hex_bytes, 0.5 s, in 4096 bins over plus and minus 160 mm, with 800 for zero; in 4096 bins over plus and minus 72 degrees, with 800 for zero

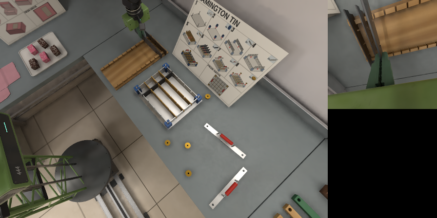R -156 591 582, 0 100 0, -78 0 -62, 2. Base. Camera 1556, -7 95 31, 100 7 0

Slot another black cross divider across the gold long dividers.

A758867DB7FE8019CDFFF800800800
